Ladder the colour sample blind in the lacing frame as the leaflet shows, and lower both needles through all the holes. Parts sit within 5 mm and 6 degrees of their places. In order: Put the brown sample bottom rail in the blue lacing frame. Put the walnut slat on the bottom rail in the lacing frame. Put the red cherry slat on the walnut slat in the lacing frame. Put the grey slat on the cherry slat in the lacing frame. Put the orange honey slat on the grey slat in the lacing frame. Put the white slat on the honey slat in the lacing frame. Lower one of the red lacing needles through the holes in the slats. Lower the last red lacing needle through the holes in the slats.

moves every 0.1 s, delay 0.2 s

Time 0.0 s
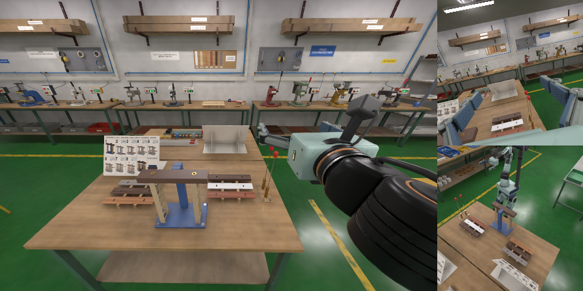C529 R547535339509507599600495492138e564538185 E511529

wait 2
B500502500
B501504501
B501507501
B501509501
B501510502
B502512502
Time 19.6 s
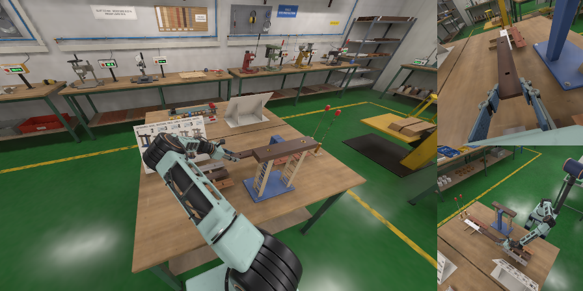C539 R524660420577558527533501406049e461570329 E480539

R454498470
R454498469
R455498470
R454498470
R456498470
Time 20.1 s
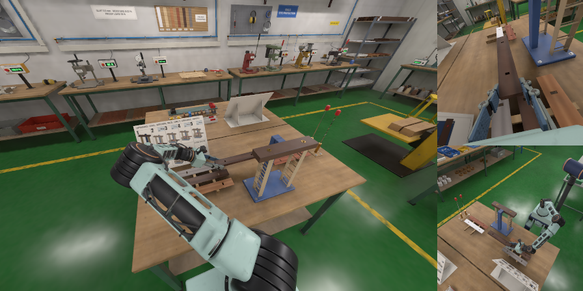C539 R499658403577558527533500406049e451566314 E480539

R457499468500500499500e487502474
R461500464e487502472
R470502458e490497470
R480503453e492492468
R491506448e494489465
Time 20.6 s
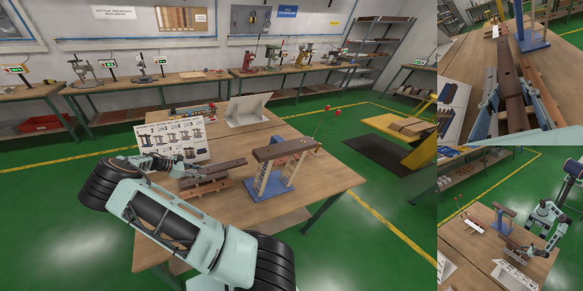C539 R475658385577557527533500406049e443566299 E480539

R501508446e496488465
R511508448e498489466
R515508451e500489468
R514508457e501492473
R511506465e501495479
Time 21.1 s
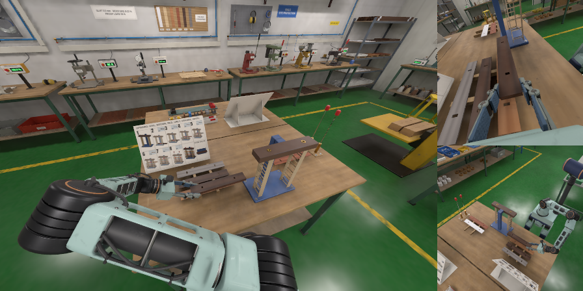C539 R472661357577557528533501406049e441560280 E480539

R508504475e500497486
R505502486e500498492
R502501494e500500497
Re500501499
hold
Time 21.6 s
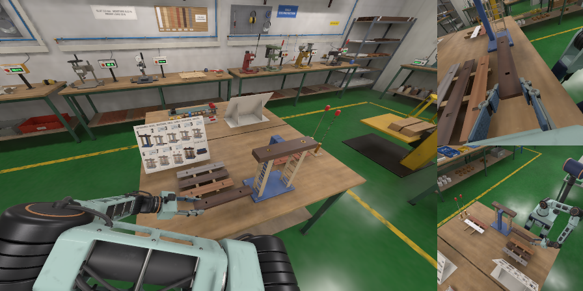C539 R477665341577557527533500406049e441556269 E480539

hold
R504500502
R509501505500500500500
R518501508
R525500510500500500500
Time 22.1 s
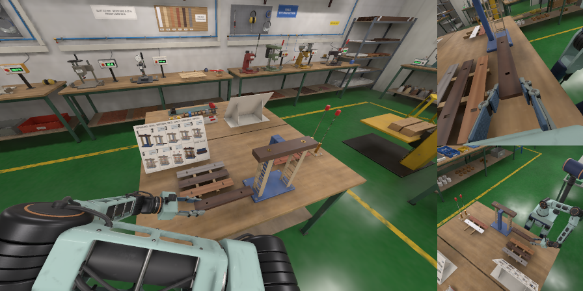C539 R478665341577557527533500406049e441556269 E480539

R532500511
R535500512
R538500513e500500510
R538499513e500502511
R537500513e500502513
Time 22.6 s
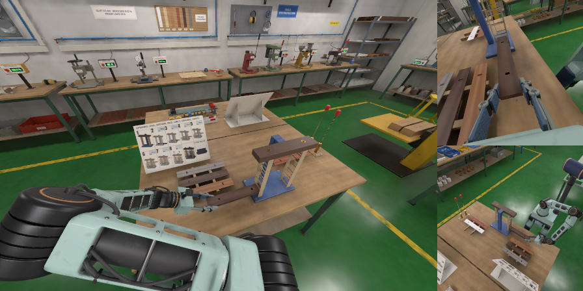C539 R497665347577558527533500406049e442555276 E480539

R537500513e500505515
R538500513e499507515
R538500513e499508516
R537499513e501506519
R537500513e501508520
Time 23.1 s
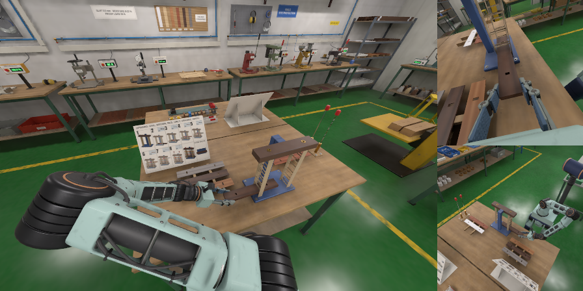C539 R515665354577558527533500405049e442556282 E480539

R535500512e501510519
R530500511e501510518
R525501509e500510515
R520503507e500511513
R518503507e500511512
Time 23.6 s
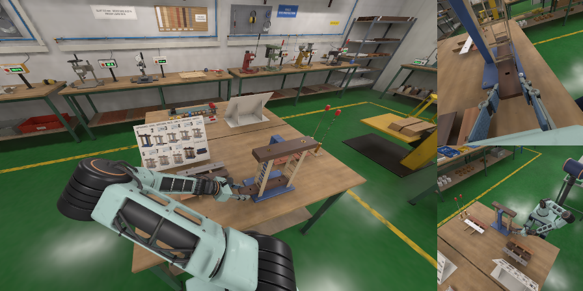C539 R534666360577558527533500405049e444560294 E480539

R518503506e501510512
R513503505e501508510
R509502503e499507505
Re499504501
R501500500500500500515
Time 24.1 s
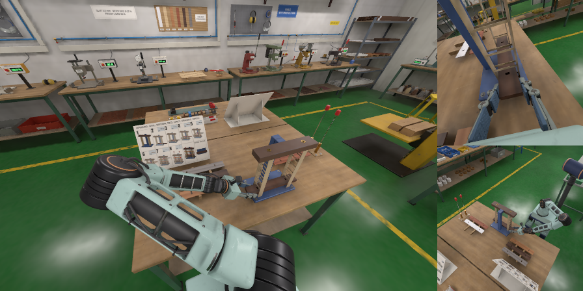C539 R544668364577558527533500405049e445565302 E480539

R500500500500500500511
hold
hold
hold
hold
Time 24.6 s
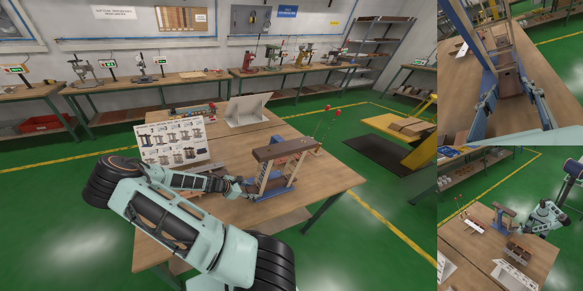C539 R544667364577558527533500406060e445565302 E480539

R495498498
R490495496
R480491493
R471488490e498482475
R461486490e499479471
R453486492e502479473
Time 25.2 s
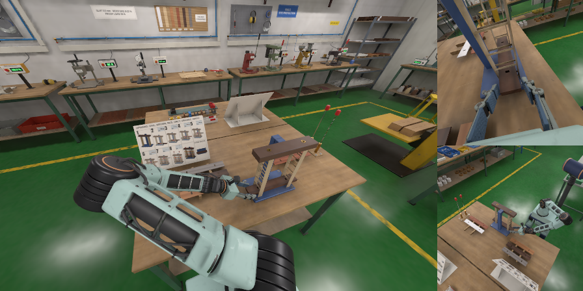C539 R537665361577558527533500406060e444559294 E480539

R448492499e502486481
R447497507e500495490
R446501511e498502496
R447502511e497506500
R446502511e496509502
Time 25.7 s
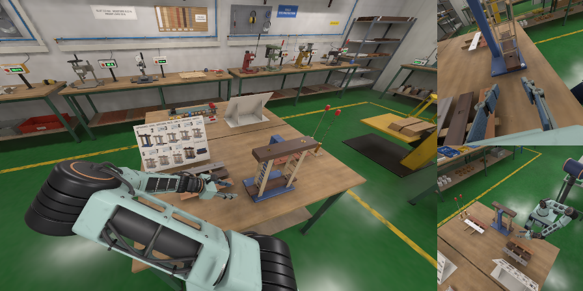C539 R513660360577558527533500406060e444553286 E480539

R448502512e495512503
R447502512
R447502512
R447502512500500500500
R447502512
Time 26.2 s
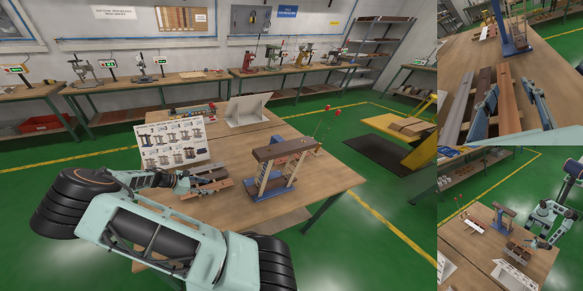C539 R481660367577558527533500405060e442560288 E480539

R447502512
R449502511
R457502510
R464502508
R476501506
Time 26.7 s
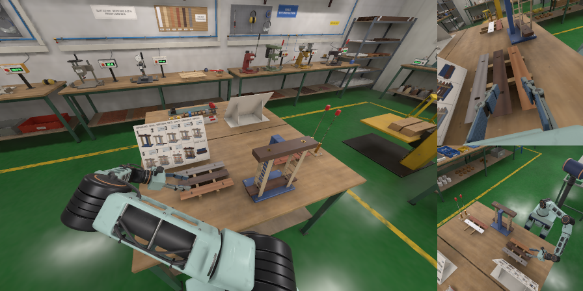C539 R454661373578557526532500405060e440571294 E480539

R486501504
R494501503
hold
hold
hold
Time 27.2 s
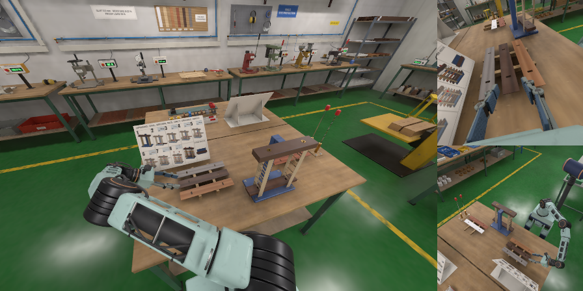C539 R442662375577558526533500405060e440580299 E480539

R502503502
R503507503e499506500
R506512505e499509501
R507515505
R507517504
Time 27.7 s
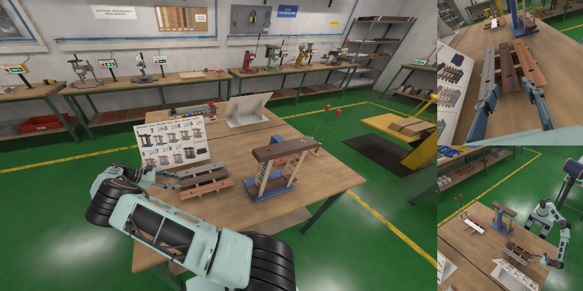C539 R444665377577558527533500406060e440582299 E480539

R505515503
R504512502
R503509501
R502505501
hold
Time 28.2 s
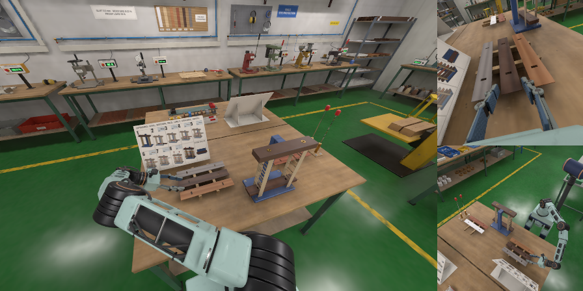C539 R446672378577557527533500405060e440586301 E480539

hold
R500500500500500500481
hold
hold
hold
hold
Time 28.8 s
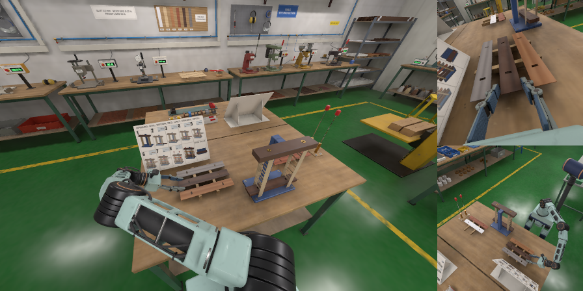C539 R447673378577558527533500405052e440587301 E480539

hold
R500499500
R499496500500500500490
R499491499
R498485499
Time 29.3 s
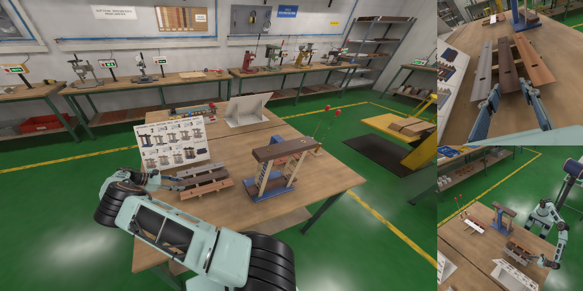C539 R447673378577558527533500405049e440587301 E480539

R498481499
R498484500
R499489500
R500495500
hold
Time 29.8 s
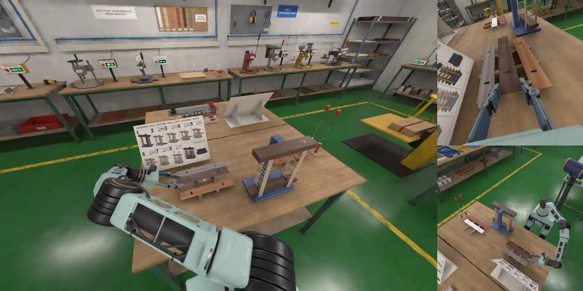C539 R446665378577558527533500406049e440581300 E480539

hold
R502499497
R505498492
R509496485
R513494478
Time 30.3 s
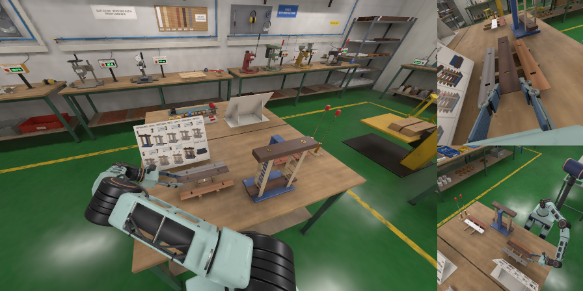C539 R446664377577558527533500405049e440580299 E480539

R517491471e498474472
R521489465e499472467
R523488461
R524489459500501499500
R524490460
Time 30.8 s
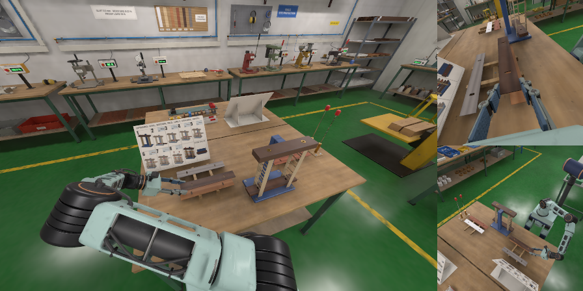C539 R456659362577558527533500406049e439567286 E480539

R522491462
R518494467
R513498473
R508500482e502496486
R505500490e501499491
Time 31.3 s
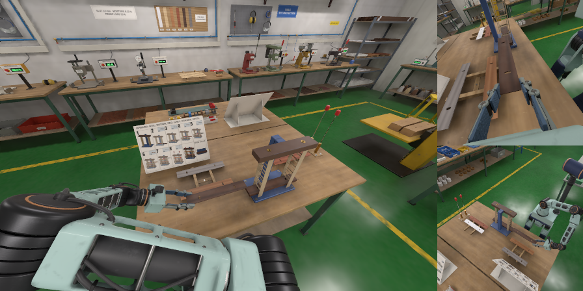C539 R467655342577558527533500406049e443552270 E480539

R502500495
hold
hold
hold
R505501502500499500500
R511501504
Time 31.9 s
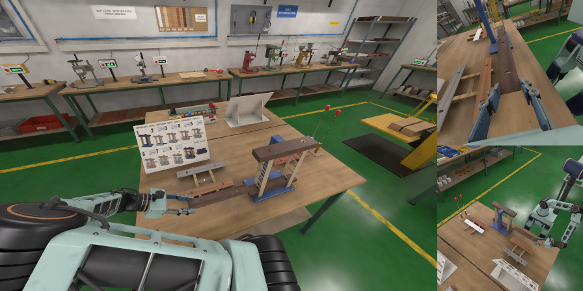C539 R469655337577557526532500405049e444551266 E480539

R520501507500499500500
R528501510500499500500
R535501513
R539500514
R540500515e502497508
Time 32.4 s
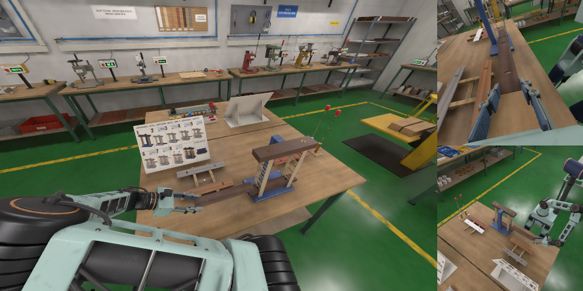C539 R477656340577558528534500406049e445549268 E480539

R539500514e501499508
R540500514e500500511
R540500514e500500513
R540500514e500502514
R540500514
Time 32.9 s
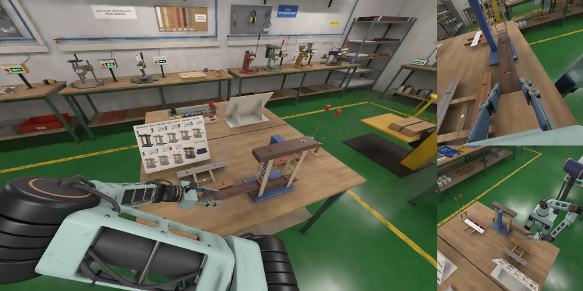C539 R499656348577558527534500406049e446547274 E480539

R539500514
R540500514
R537500513
R535500513
R529501510
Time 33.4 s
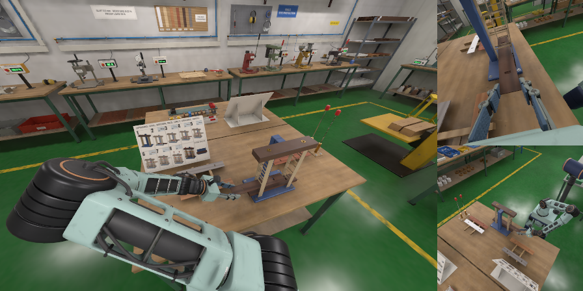C539 R522656356577558527534500406049e446549284 E480539

R523503508
R520504507
R518503507
R515503505
R509502503
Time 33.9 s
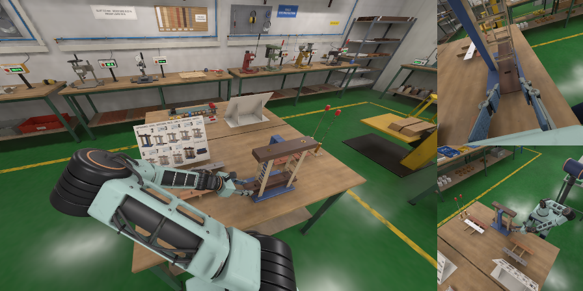C539 R537657361577558528534500406049e447554294 E480539

R504501501
R501500500500500500515
R500500500500500500511
hold
hold
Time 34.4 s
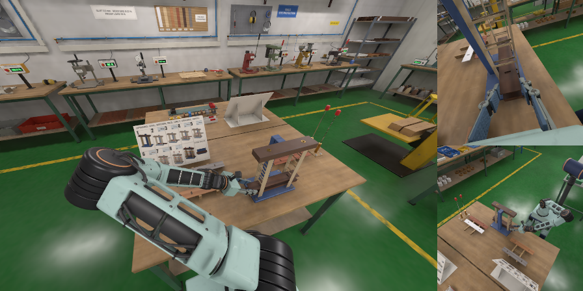C539 R542658363577558528534500406049e447556297 E480539

hold
hold
R496499499
R489498496
R479496493
R471494493e499489479
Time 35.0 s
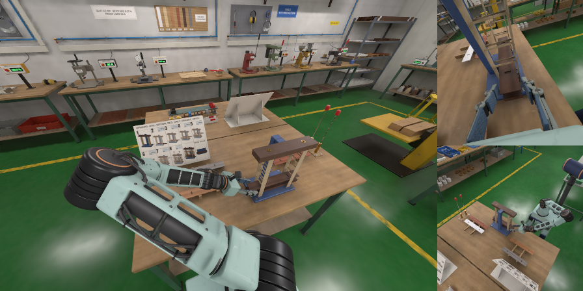C539 R541658362577558528534500406060e447556296 E480539

R469495503
R472497517
R479500534
R484501547
R487502553
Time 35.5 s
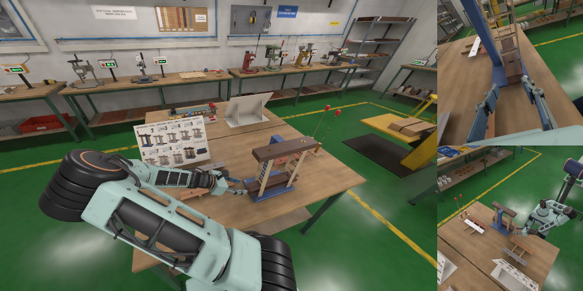C539 R527656364577558528534500406060e447551291 E480539

R489503553500501500500
R497503554e510517536
R508502553
R522502546
R535503538
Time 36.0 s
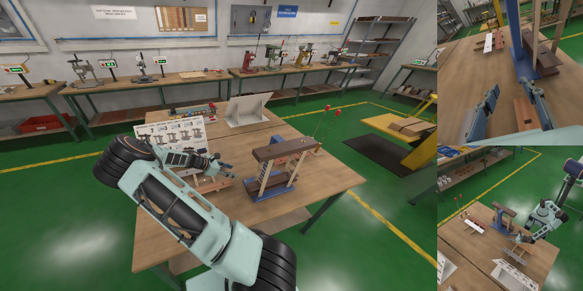C539 R521657391578557526532499405060e452558310 E480539

R544502530
R550502522
R552501517
R553501515
R554502514
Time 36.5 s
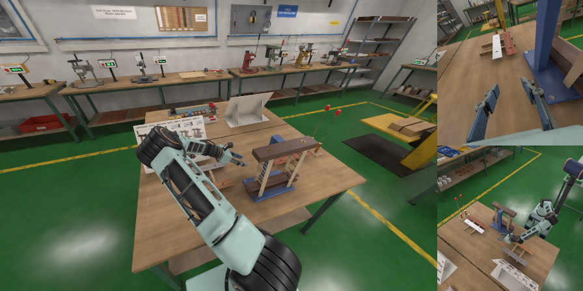C539 R540658411578557526532499405060e464563328 E480539

R554503513e523509522
R553504511
R551505509
R545506506
R536505505
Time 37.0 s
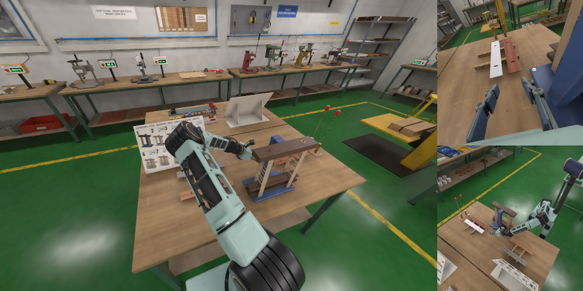C539 R570660419578557526532499405060e478567341 E480539

R525504503501500500500
R516502502
R507501501
R501500500
hold
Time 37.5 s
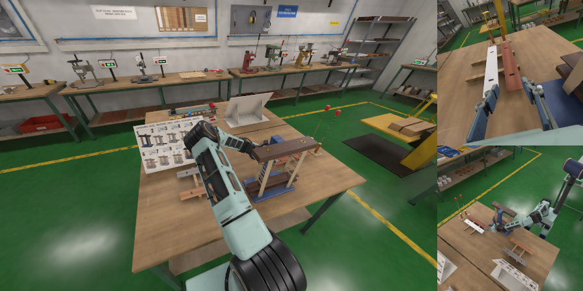C539 R587662421578557526532500405060e488571348 E480539

hold
R502503499
R505507499
R508512499
R509515499
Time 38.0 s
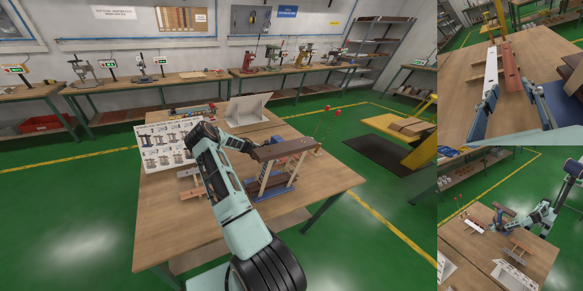C539 R588663421578557527532500405060e488571348 E480539

R508516499
R506515501
R504512501
R503509501
hold
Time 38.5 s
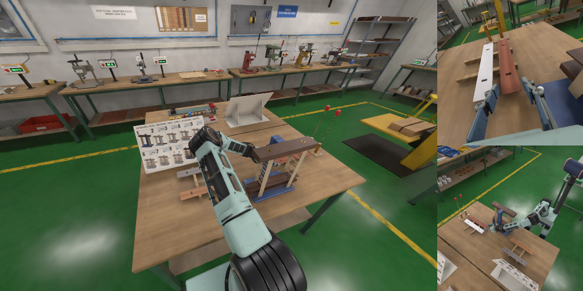C539 R592670421578557526532500405060e490578350 E480539

hold
R500500500500500500481
hold
hold
hold
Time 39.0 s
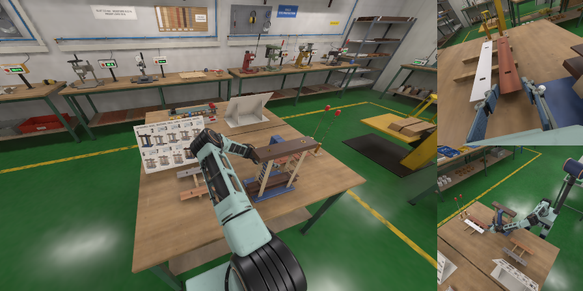C539 R593673421578557527532500405058e491580351 E480539

hold
hold
hold
R500496500
R499492499
R498485499
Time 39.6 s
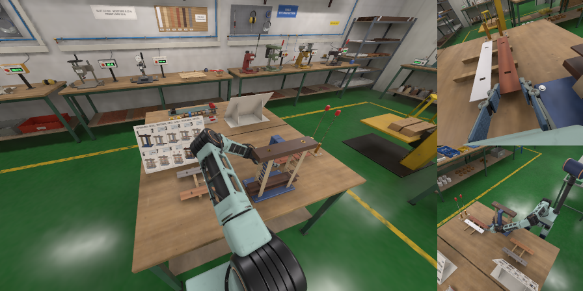C539 R593673421578557527532500405049e491580351 E480539

R498481499
R498484500
R499489500
hold
hold
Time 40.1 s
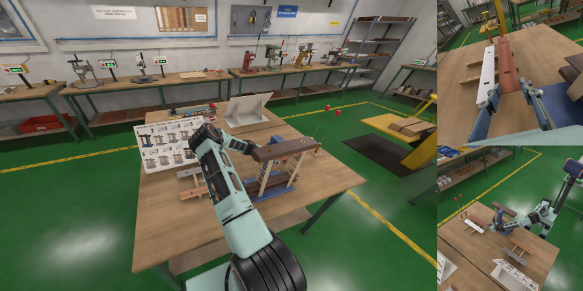C539 R592665421577557527533500405049e491573350 E480539

R500500500
hold
R499500500
R495499499
R489498498
R480495496
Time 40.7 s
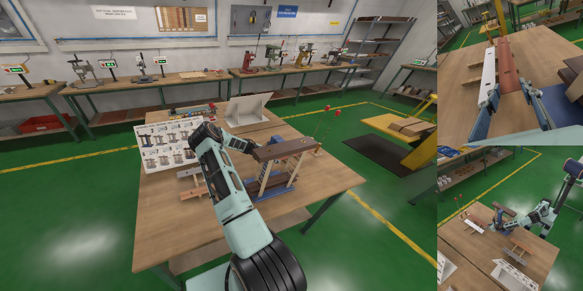C539 R592664421578557526532500405049e491572349 E480539

R471493494
R460491492
R453491491e470490479
R450490489
R450490488
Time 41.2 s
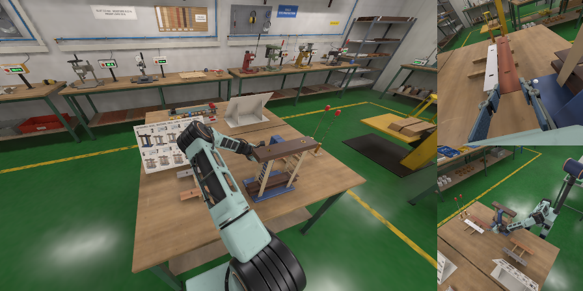C539 R579661418577557527533500406049e482568344 E480539

R450491487
R449492486
R449492485
R450493484
R451494483e480493474
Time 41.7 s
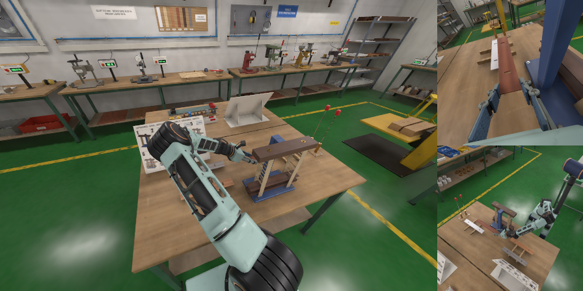C539 R548655411577557527533500406049e464560327 E480539

R451494482e481494473
R450494482e484494474
R450494482e486495476
R451494483e487496477
R452494482
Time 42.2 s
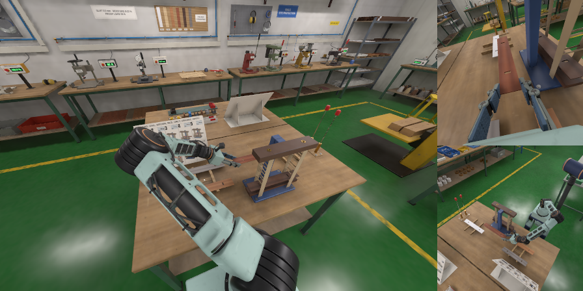C539 R520651401577557527533500406049e454556313 E480539

R450494482
R451494482
R451494483
R451494482
R452494479e490505482
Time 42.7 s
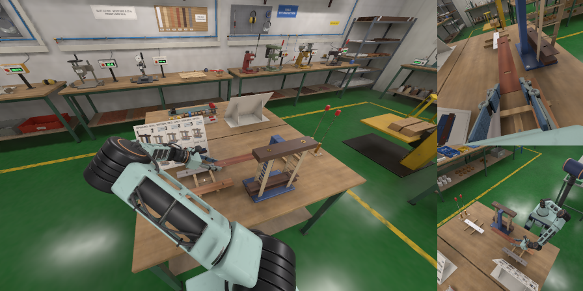C539 R493648391577557527532500405049e449555302 E480539

R455494474
R464495466
R475496458
R490497452
R502498449
